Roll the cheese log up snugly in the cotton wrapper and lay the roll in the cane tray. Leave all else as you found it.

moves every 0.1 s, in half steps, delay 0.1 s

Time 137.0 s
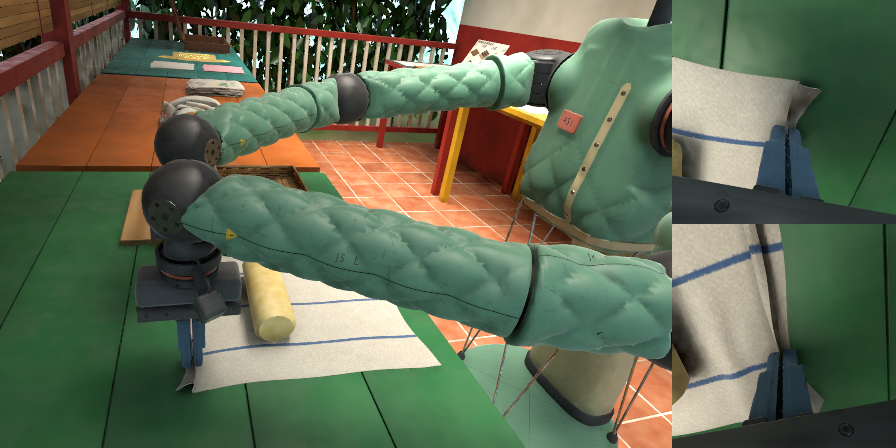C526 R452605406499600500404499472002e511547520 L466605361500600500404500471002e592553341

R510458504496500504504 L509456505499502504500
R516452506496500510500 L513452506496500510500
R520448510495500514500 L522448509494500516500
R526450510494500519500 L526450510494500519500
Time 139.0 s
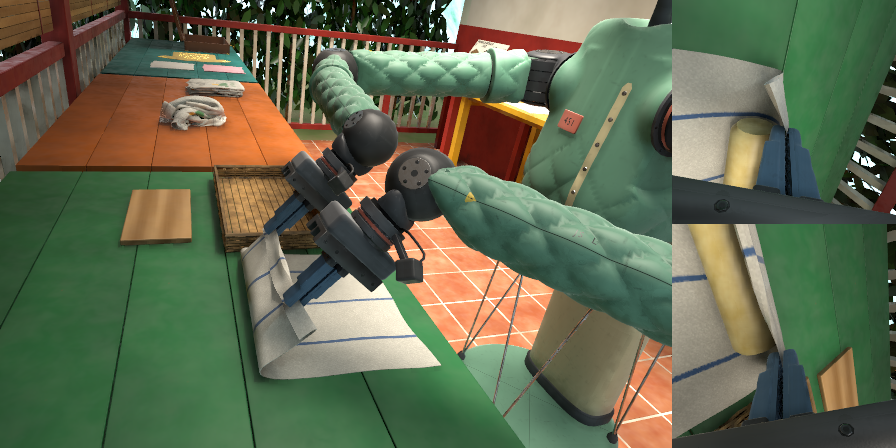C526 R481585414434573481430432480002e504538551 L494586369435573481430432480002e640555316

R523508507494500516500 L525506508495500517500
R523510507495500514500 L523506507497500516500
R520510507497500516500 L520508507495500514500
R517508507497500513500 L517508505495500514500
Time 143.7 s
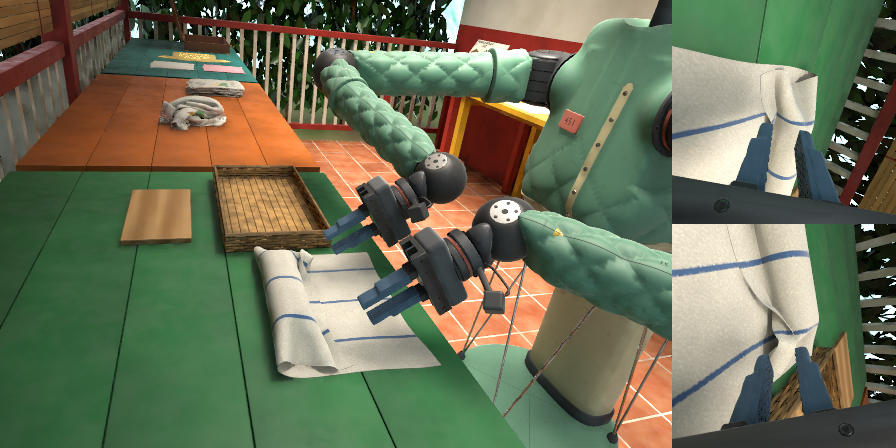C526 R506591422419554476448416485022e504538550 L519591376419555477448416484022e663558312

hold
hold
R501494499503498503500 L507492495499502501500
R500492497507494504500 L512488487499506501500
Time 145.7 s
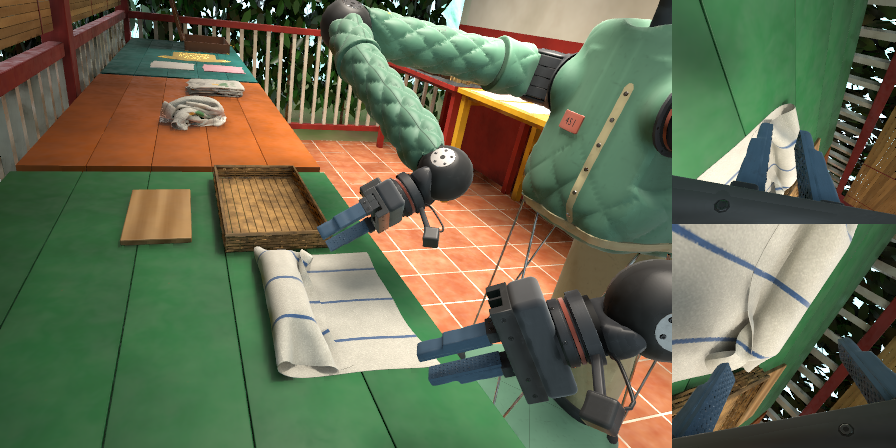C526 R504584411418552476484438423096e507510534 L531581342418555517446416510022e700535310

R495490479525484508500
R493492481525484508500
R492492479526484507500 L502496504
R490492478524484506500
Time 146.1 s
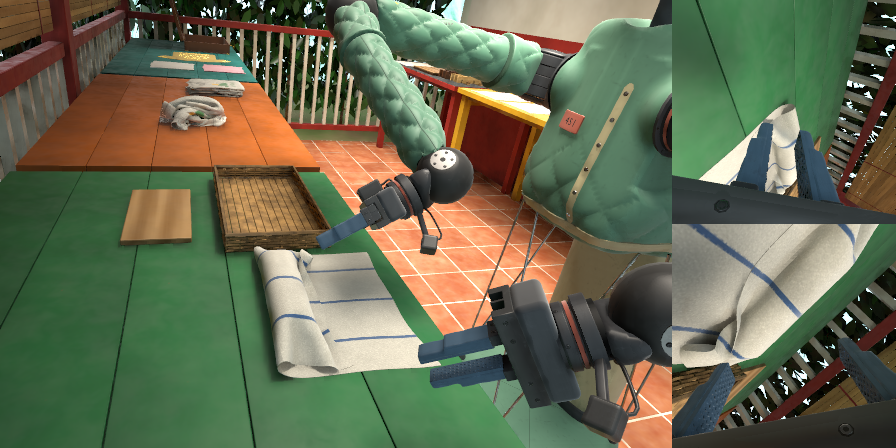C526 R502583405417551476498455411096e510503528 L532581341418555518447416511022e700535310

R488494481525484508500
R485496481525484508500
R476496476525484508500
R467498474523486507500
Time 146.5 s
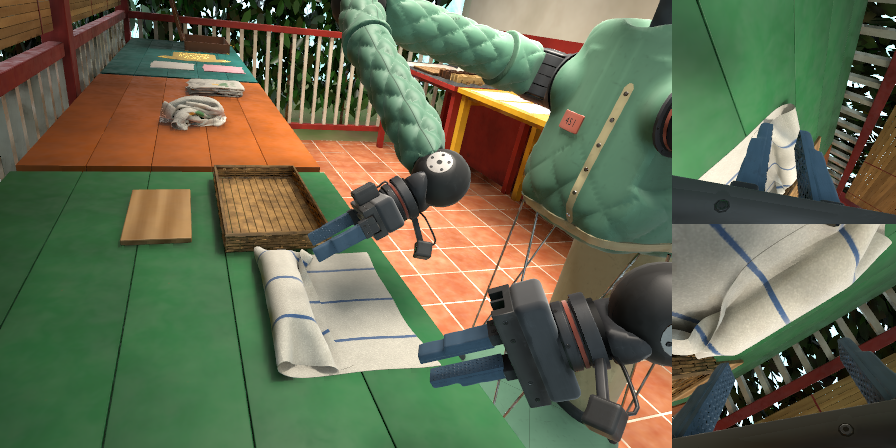C526 R499582401417551476510471405096e512497522 L532581341418555518447416511022e700535310

R462502474523486507500
R456506474523484507500
R460508478520486507500e512500465
R468512485516490506500
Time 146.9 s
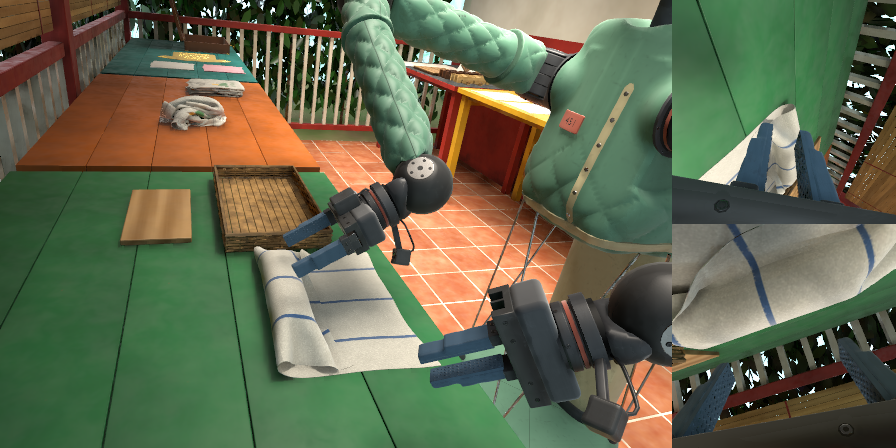C526 R491583395417551476521489403096e515494517 L532581341418555518446416511022e700535310

R480518493
R489524498503498500500
R494516500
hold
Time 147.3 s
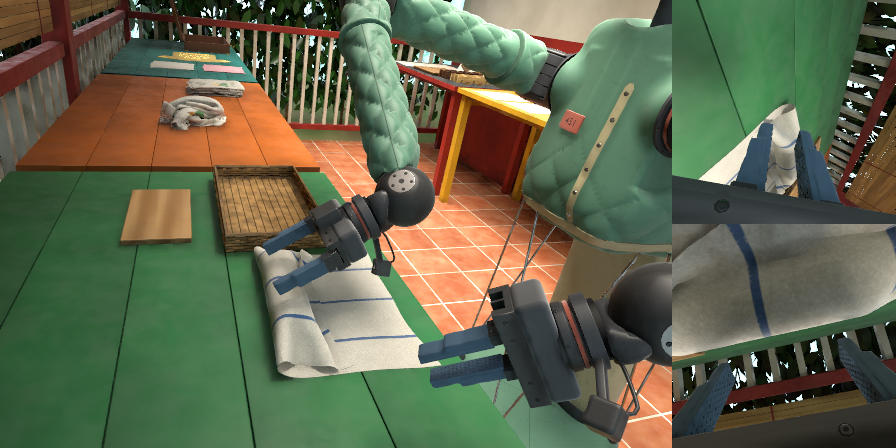C526 R485587392417550476527499404096e516495513 L532581341418555518447416511022e700535310

hold
R503496503
hold
R503500503
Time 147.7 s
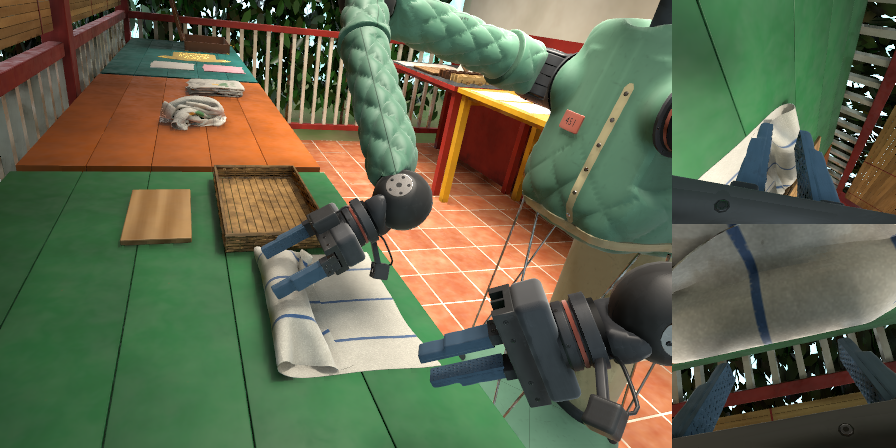C526 R485589392417550476528499404096e516496513 L532581341418555518447416511022e700535310

R503502503
R503504503
R502504504
R502504504
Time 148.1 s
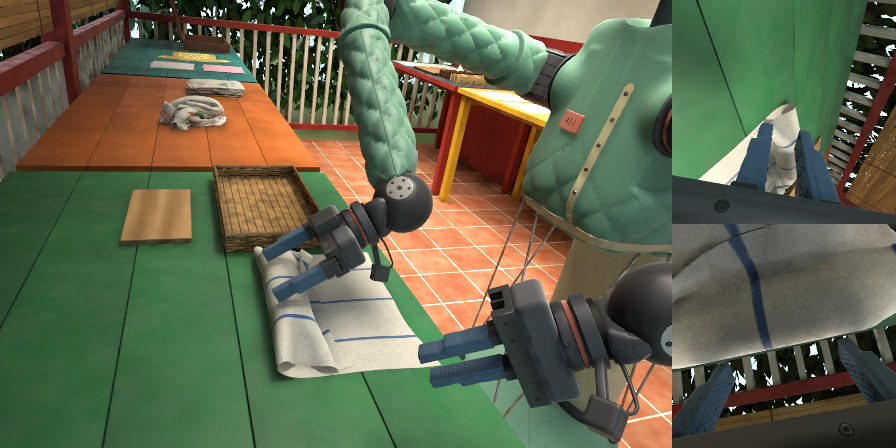C526 R485590392417551476528499404096e516497513 L532581341418555518446416511022e700535310

R503504503
R504502504
R504502504
R501496501500500500497
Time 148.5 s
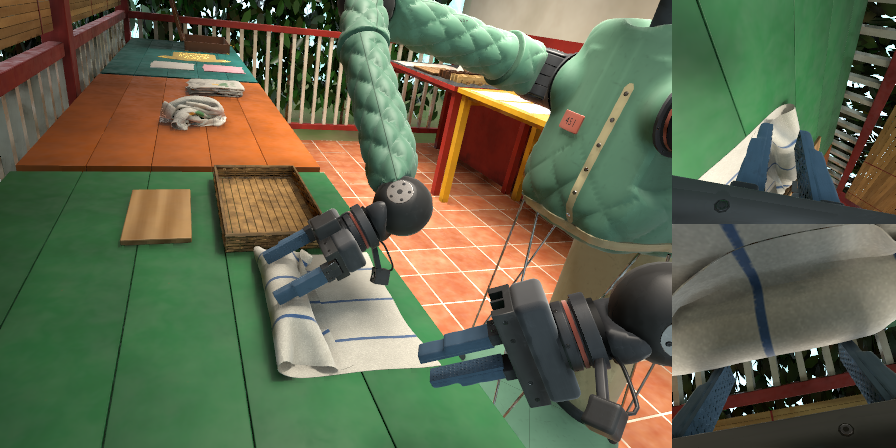C526 R485591392417550476528499404096e516497513 L532581341418555518447416511022e700535310

R501496501500500500509
R500496503500500500490
R500496503500500500505
hold
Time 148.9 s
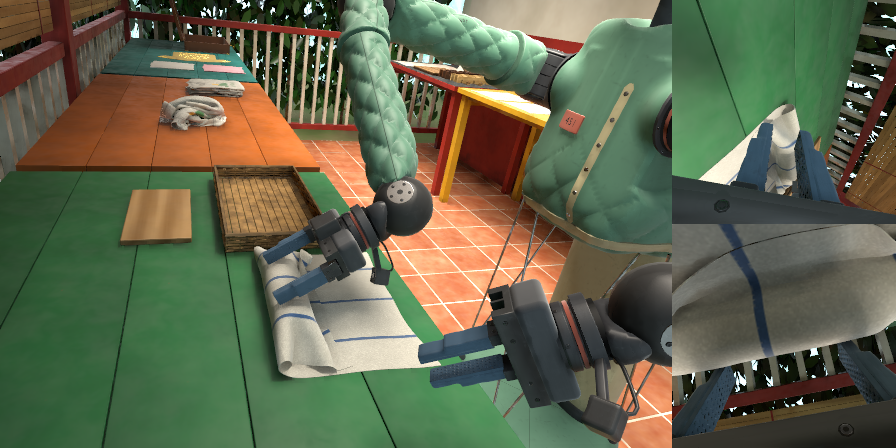C526 R485591392417550476528499404093e516497513 L532581341418555518446416511022e700535310

R503496503500500500510
hold
hold
R500498503
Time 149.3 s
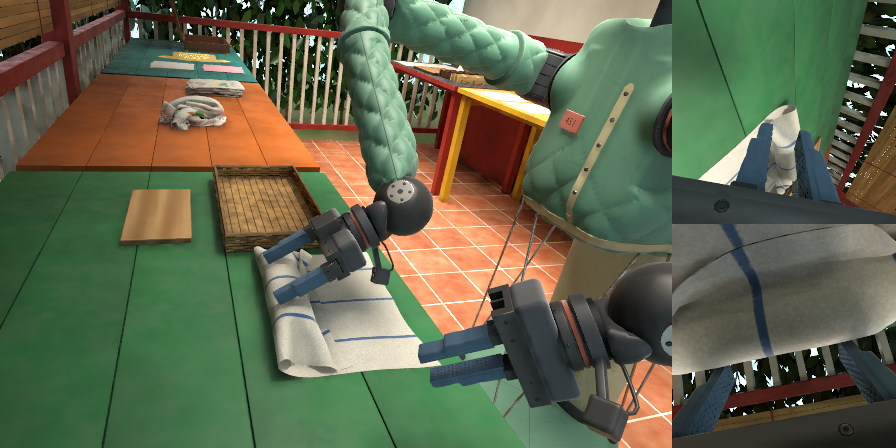C526 R485591392417550476528499404095e516497513 L532581341418555518447416511022e700535310

hold
R499500501
R494502500
R489502498
R483502498
R477502496
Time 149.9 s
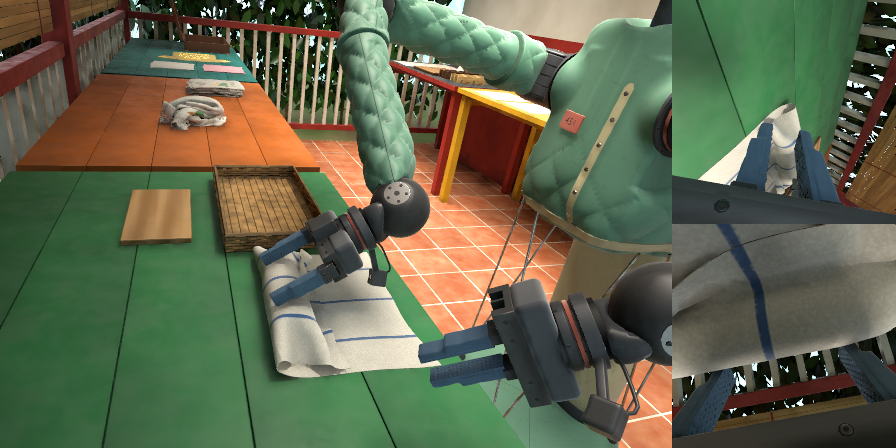C526 R484592391417550476528499404095e516498512 L532581341418555518447416511022e700535310

R474502496
R473504495
R473506495
R473508495
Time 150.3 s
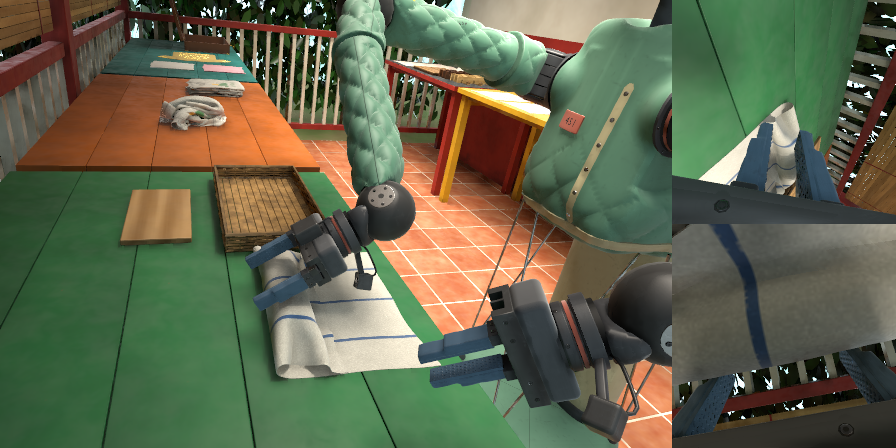C526 R478593390417551476528500404095e515500512 L532581341418555518446416511022e700535310

R473508495
R476506494
R480504496
R484504497
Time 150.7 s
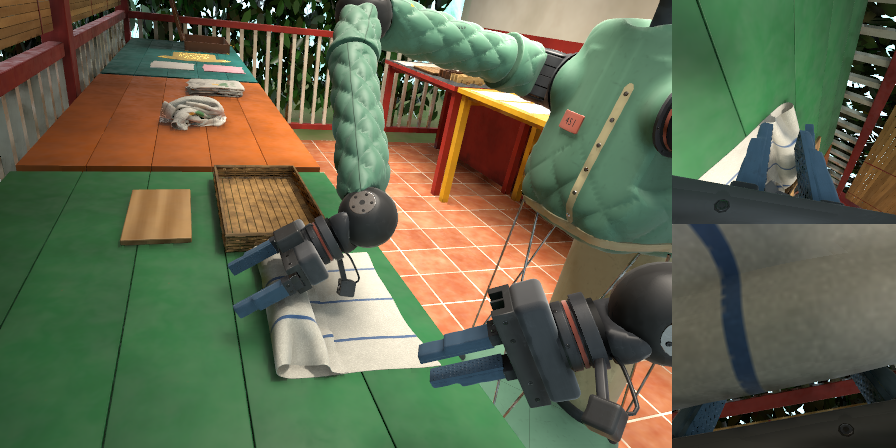C526 R472596388417551476528500404095e515503511 L532581341418555518446416511022e700535310

R489504498
R494500500
hold
R500496503
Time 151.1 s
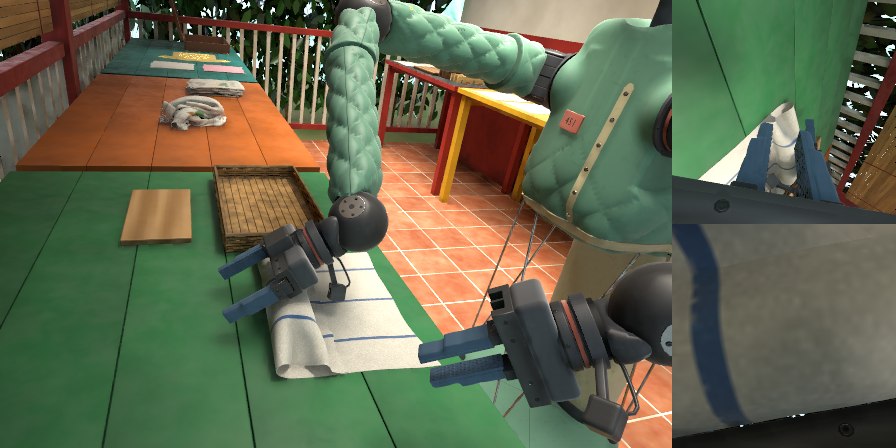C526 R469597387417551476528500404095e515505510 L532581341418555518446416511022e701535310

hold
hold
R507494504499500501500
R513490506
R517488507
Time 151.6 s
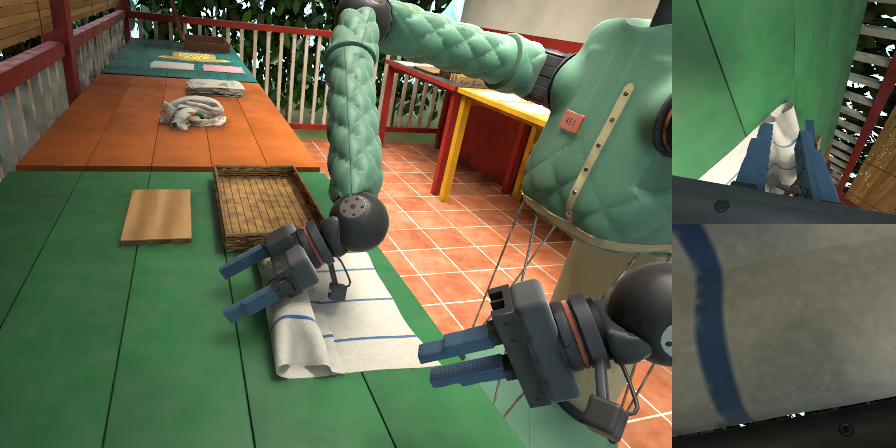C526 R470597387417550476528499404095e515505510 L532581341418555518446416511022e701535310

R523490507
R526494507
R525498508501500501500
R517502507
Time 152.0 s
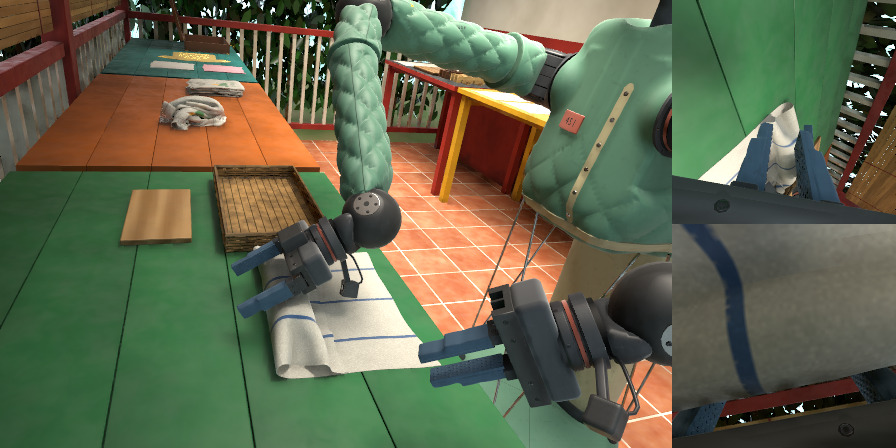C526 R474596388417550475528499404095e515503511 L532581341418555518447416511022e701535310

R509502505
R506500502
R503500503
hold
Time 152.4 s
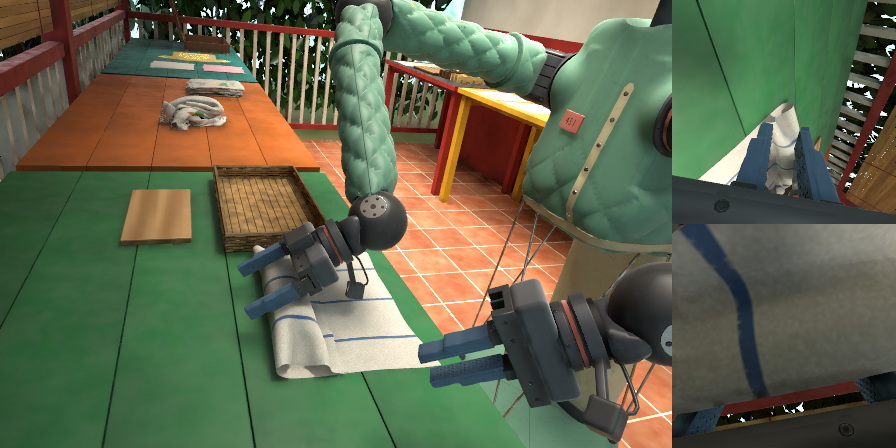C526 R476597389417550476528500404095e515503511 L532581341418555518447416511022e700535310

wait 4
R503498503
R506498502
R510498504
R513498506
R517496507
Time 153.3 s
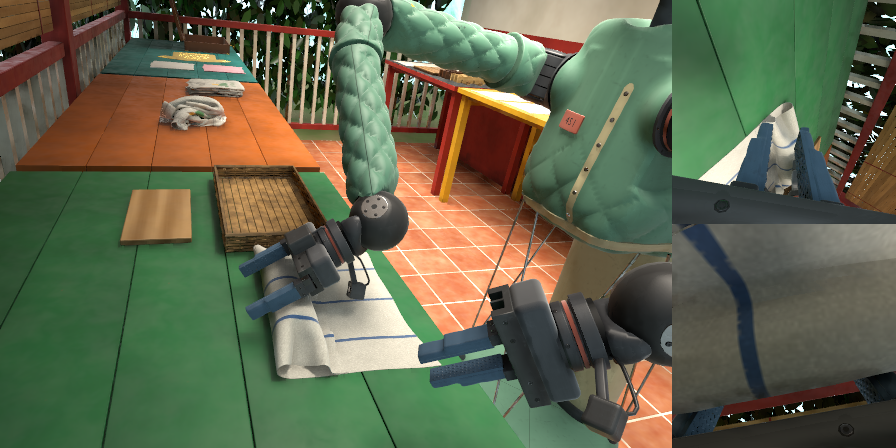C526 R477597389417550476528500404095e515503511 L532581341418555518446416511022e700535310

R522494509
R522494509
R522496509
R523496510
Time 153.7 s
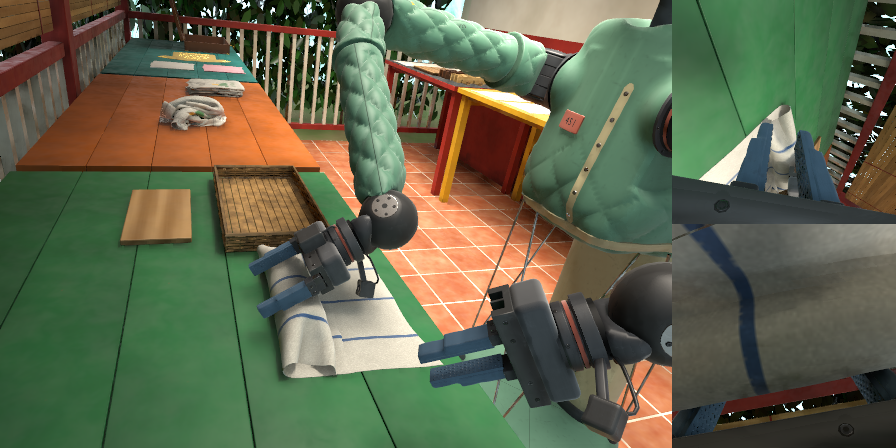C526 R481596390417550476528500404095e515502511 L532581341418555518447416511022e700535310

R522496509
R522494509
R523496510
R523496510
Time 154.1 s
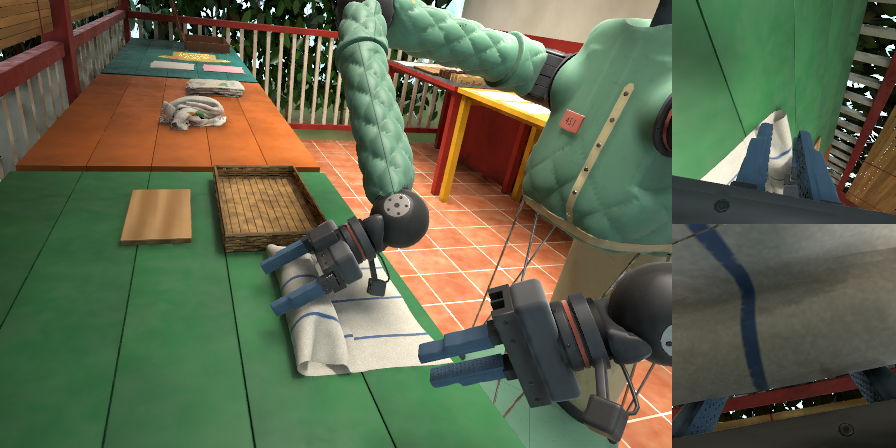C526 R484596391417550476528500404095e515501511 L532581341418555518447416511022e700535310

R523496510
R519496506
R510496504
R504498504
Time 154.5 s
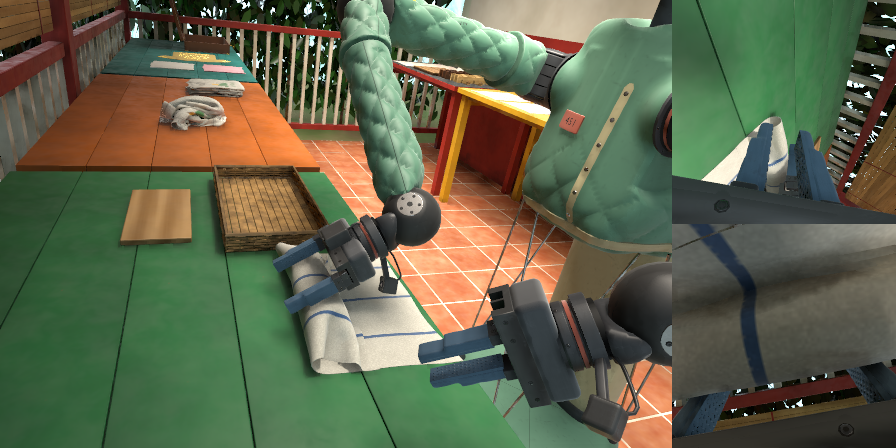C526 R489595393417550476528500404095e516500512 L532581341418555518447416511022e700535310

hold
hold
hold
R504484504497502497500
R507472504493504493500
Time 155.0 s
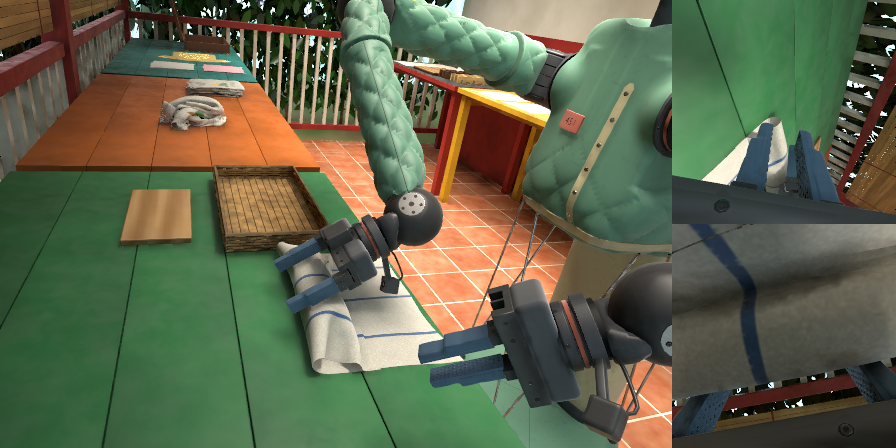C526 R490595393417550476528500404095e516500512 L532581341418555518447416511022e700535310

R510466504487508491500
R513468506484512488500
R516470509482516484500
R518472510481518483494
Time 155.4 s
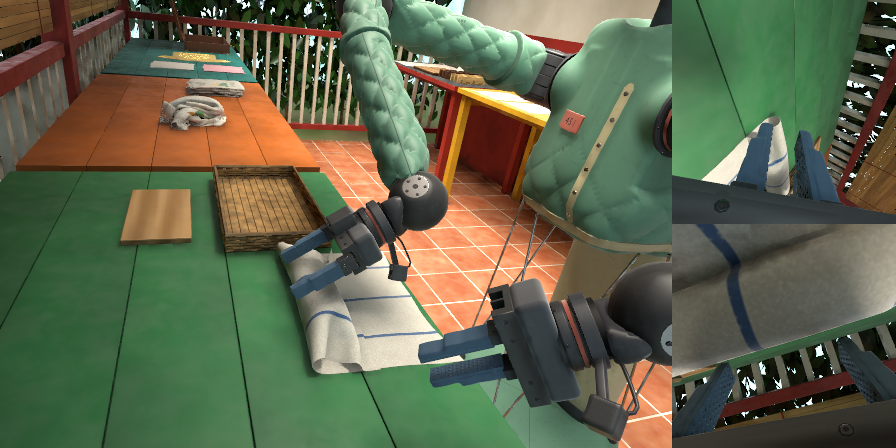C526 R492590393419553476522490403095e514498515 L532581341418555518447416511022e700535310

R519476509478520483500
R519478509478520483500
R518482510481518483494
R516486509481518483500
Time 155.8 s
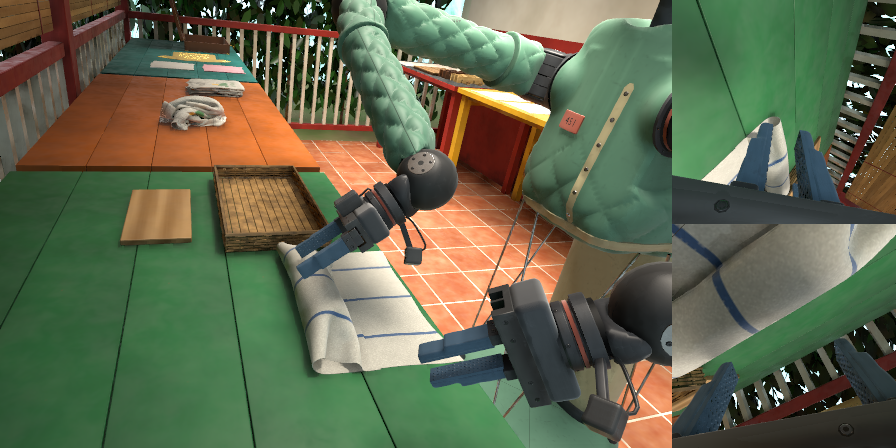C526 R495585395423560479506473404089e512501520 L532581341418555518447416511022e700535310

R516490506478520483497
R516494506478520483500
R516496506481520483500
R516498506482522484500
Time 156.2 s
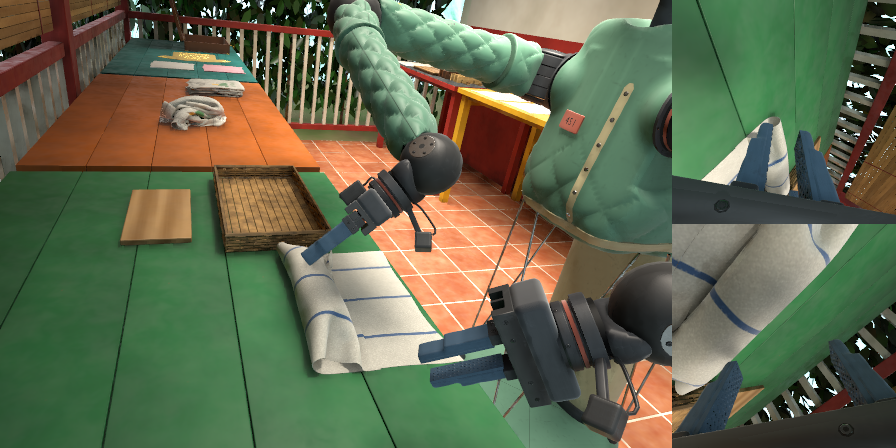C526 R498583396427565479490461409080e510505524 L532581341418555518447416511022e700535310

R513500506482522484500
R513498506482524484500
R512500508482524484500
R513500506482524484500
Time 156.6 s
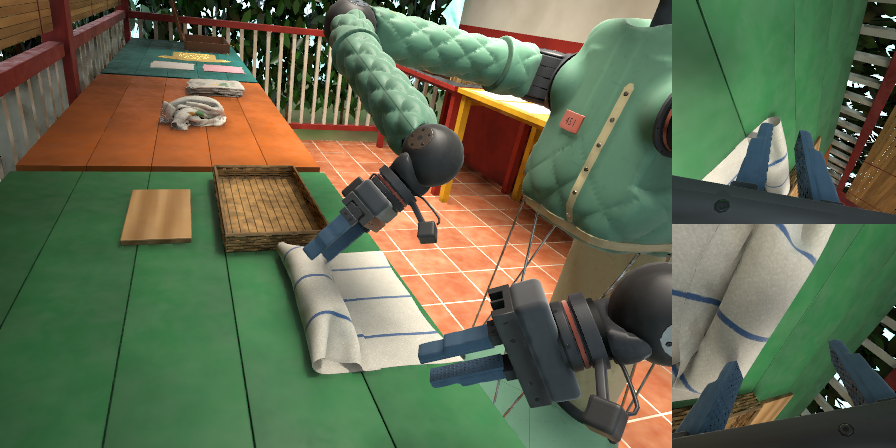C526 R501584397433572482468450419080e509511526 L532581341418555518447416511022e700535310

R510498506484524485500
R512498505484524485500
R510498504482524484500
R510500504482524484500
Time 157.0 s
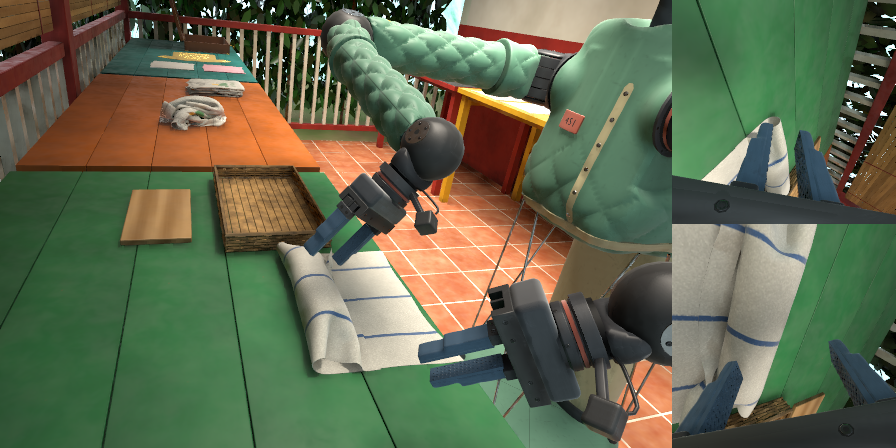C526 R504584398439577484448446434080e508517527 L532581341418555518447416511022e700535310

R507502504484524485500
R507502504486524485500
R507506504486526485500
R507510504486526485500
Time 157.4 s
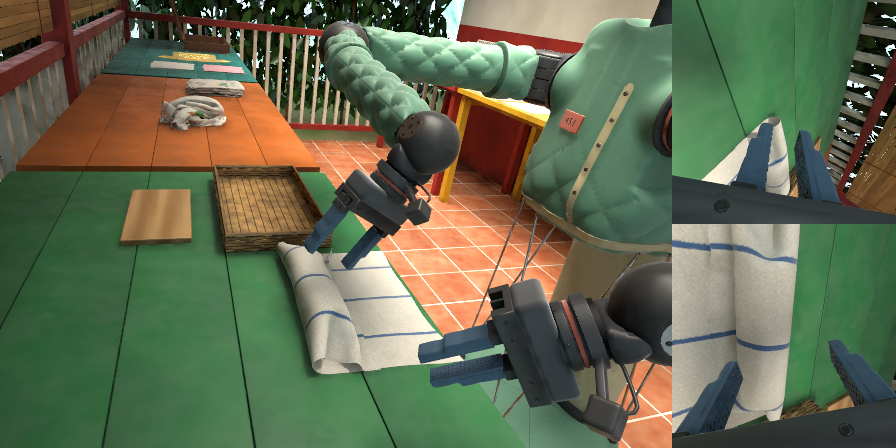C526 R505585398445582485431446452080e507523529 L532581341418555518447416511022e700535310

R507510504488526487500
R506510502489522488500
R504506501492516491500
R503506503494512492500
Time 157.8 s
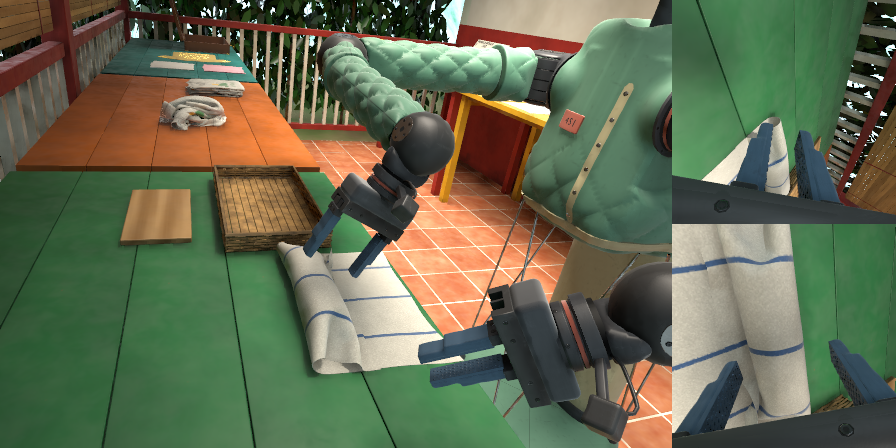C526 R506587398451586487420449468080e507529529 L532581341418555518446416511022e700535310

hold
hold
R501496501499500501500
hold
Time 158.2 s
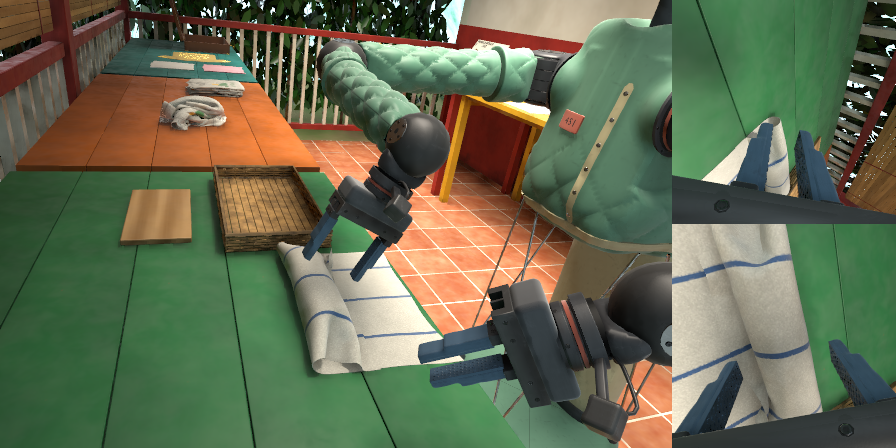C526 R507589398454588487416452476080e507531529 L532581341418555518446416511022e701535310

hold
R499500501
R496506502501500499500
R494514500
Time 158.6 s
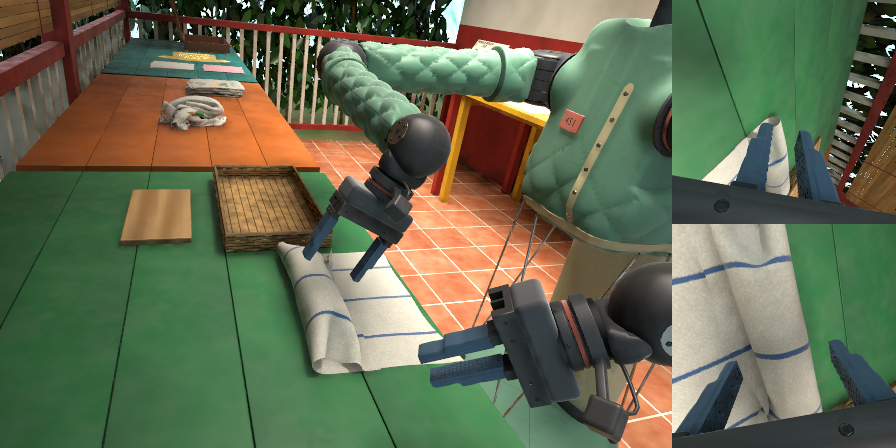C526 R507589398453587487416451476080e507531529 L532581341418555518447416511022e701535310

R494518500500500497497
R492522500500500497500
R489524501501500496497
R490522499501500496500
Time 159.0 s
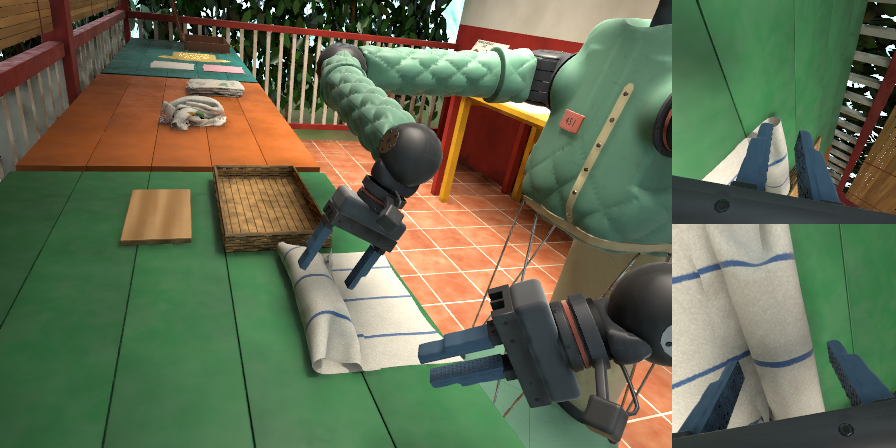C526 R505593398455588487415453476077e507534529 L532581341418555518446416511022e700535310

R493518499
R494514498
R496508499501500499500
R499502501
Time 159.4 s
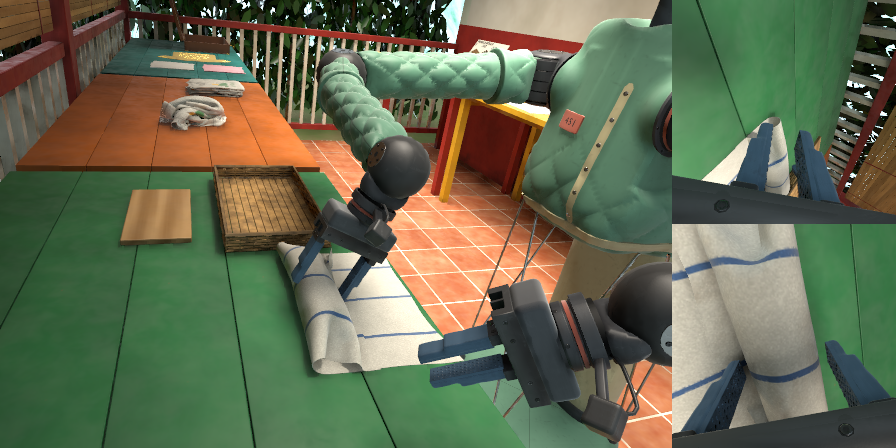C526 R503598397457589488414455476074e507536528 L532581341418555518446416511022e701535310

hold
hold
R501496501497500500497
hold
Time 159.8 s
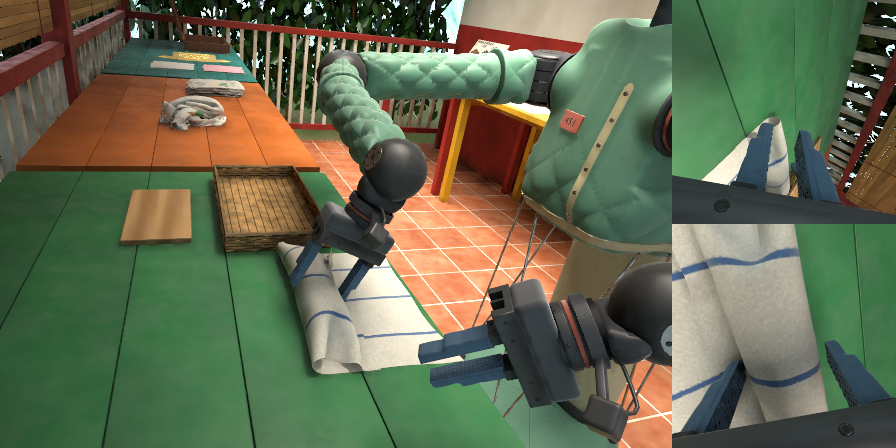C526 R502599397458590489414456475074e507537528 L532581341418555518447416511022e701535310

R500498503500500500500
R500498503500500500497
R501496501500500500500
R503496503500500500497
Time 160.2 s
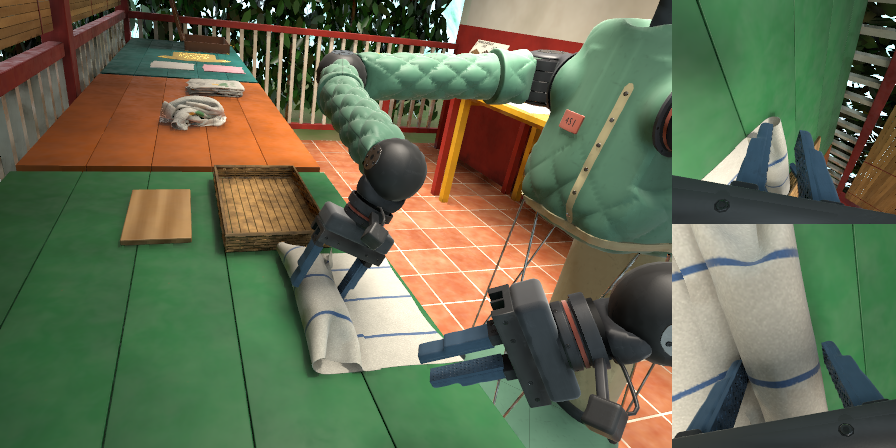C526 R502599397458590488414456476068e507537528 L532581341418555518447416511022e701535310

hold
R500498503500500500497
hold
R501496501500500500497
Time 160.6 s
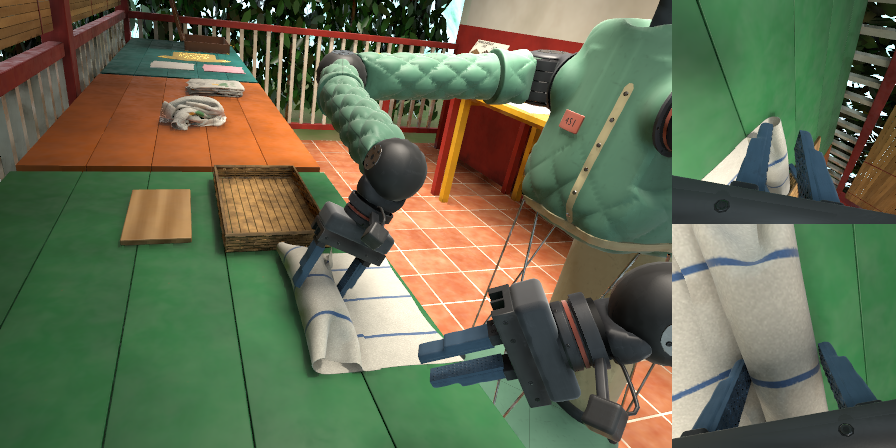C526 R502599397458590488413456476062e507537528 L532581341418555518447416511022e701535310

hold
R503496503500500500497
hold
R500496503500500500497
R500496503
hold
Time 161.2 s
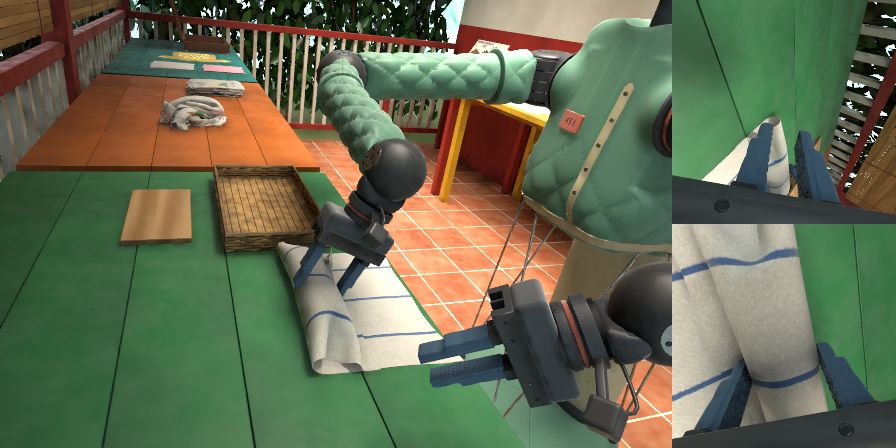C526 R502599397458590488413456476059e507537528 L532581341418555518447416511022e701535310

hold
R499494501501500493500
R494492500502500486500
R493492499506500478497
R491494498508500473497
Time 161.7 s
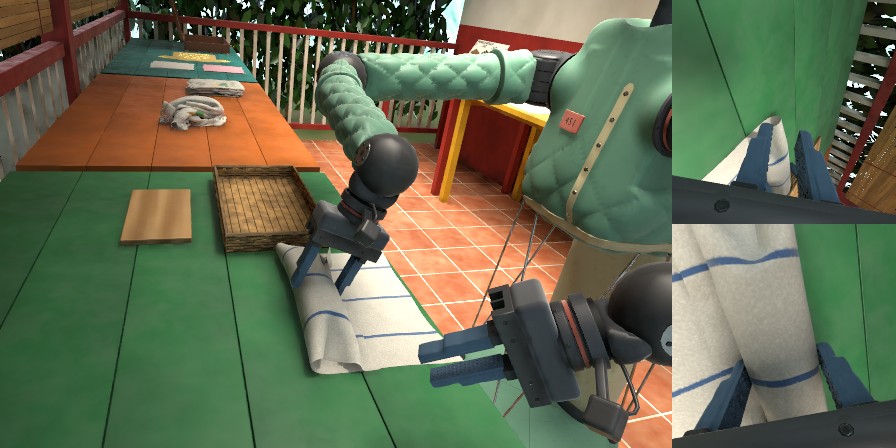C526 R501599397465593490411463475059e507538528 L532581341418555518447416511022e701535310

R489496498509500468500
R487496499511500464500
R487498499511500464500
R487498499509500465500
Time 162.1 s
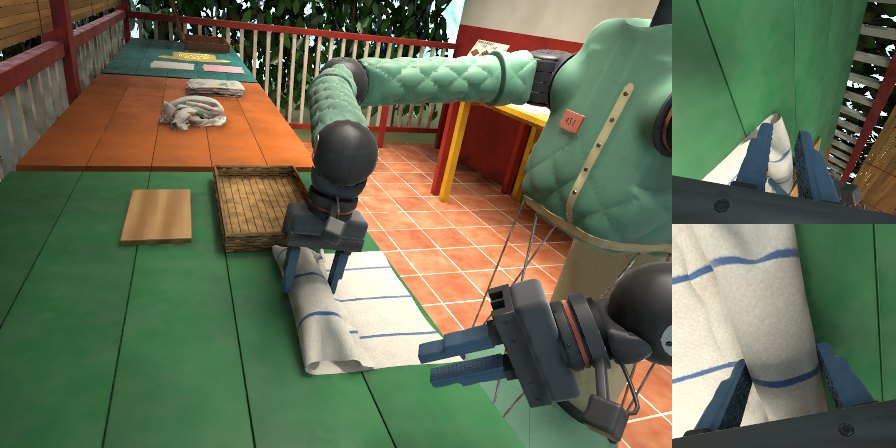C526 R499598396489599497404489473059e508540525 L532581341418555518446416511022e701535310

R489498498509500465497
R489496498511500464497
R487496497511500464500
R487498497511500467500
